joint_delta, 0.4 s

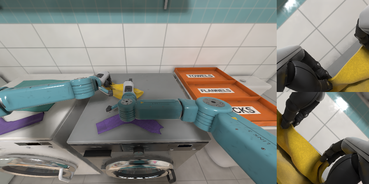R joints 87 5 -91 94 -4 -89 91, 634 55 46, 65 0 -76, 76 0 65, 53, tips 15 15 124, 21 83 124, 4 84 125. L joints 101 47 -93 113 20 -64 83, 657 172 77, 50 -3 -87, -87 4 -50, 0, tips 15 -39 125, 22 -48 125, 3 -46 125. Torso joints 184. Base. Head 0 40. Camera 208 0 396, 76 0 -65, 0 -100 0

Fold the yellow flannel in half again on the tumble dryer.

R501501504520502481495494t500500500i500499501m501489499 Lt504465482i496522489m503511494 B500500500 E501500
